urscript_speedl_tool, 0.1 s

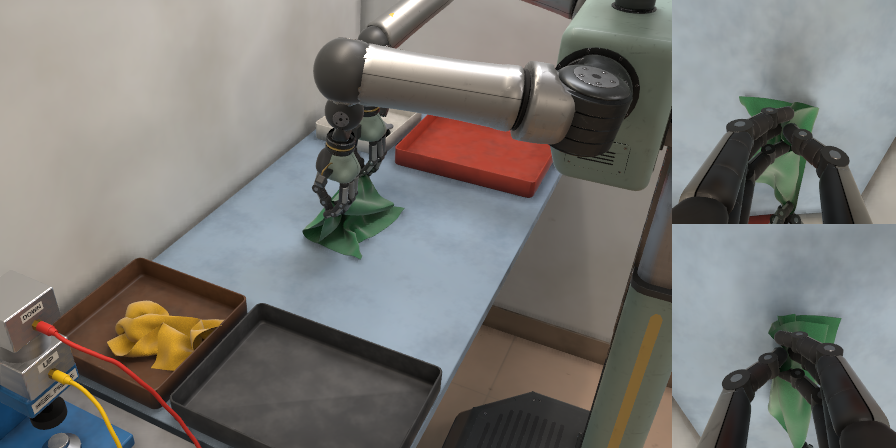R 69 831 1456, 0 100 0, 88 0 -47, 0, tips 0 -5 146, 23 -1 144, 0 11 149, -23 -4 144. L -7 819 1264, -10 99 6, -88 -11 47, 1, tips 0 8 146, 23 2 145, 0 -10 149, -23 1 145. Base. Camera 933, 0 56 83, 100 0 0

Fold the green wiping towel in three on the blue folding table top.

speedl(in_tool([0.003, -0.031, 0.014, 0.00, 0.00, 0.00]), a=5) # right
rq_move(254) # right
set_thumb([0.000, 0.000, 0.000]) # right
set_index([0.000, 0.000, 0.000]) # right
set_middle([0.000, 0.000, 0.000]) # right
set_ring([0.000, 0.000, 0.000]) # right
speedl(in_tool([0.002, 0.077, -0.002, 0.13, 0.00, 0.00]), a=5) # left
rq_move(254) # left
set_thumb([0.000, 0.000, 0.000]) # left
set_index([0.000, 0.000, 0.000]) # left
set_middle([0.000, 0.000, 0.000]) # left
set_ring([0.000, 0.000, 0.000]) # left
set_base([0.000, 0.000, 0.00])
